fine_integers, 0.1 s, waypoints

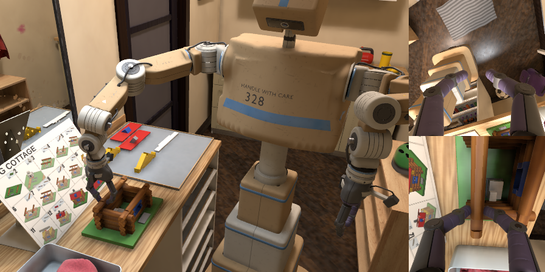R 455 -432 111, -5 -2 -100, -20 98 -1, 16, tips 0 -16 146, 0 16 146. L 372 289 267, 0 0 -100, 97 -25 0, 29, tips 0 23 146, 0 -22 147. Base. Camera 1085 264 841, -78 -40 -48, -47 88 3
45527,-43237,11121,3040,-30760,209,1589,0,-1605,14585,0,1644,14621,37209,28931,26736,-24846,-19189,3,2856,0,2285,14573,0,-2231,14676,0,0,0

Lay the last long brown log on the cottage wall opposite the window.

45402,-43327,10466,3024,-30498,292,151,0,-232,14053,0,-446,13723,37264,28994,26697,-24851,-19191,3,2774,0,2256,14571,0,-2239,14670,-1,-4,-1
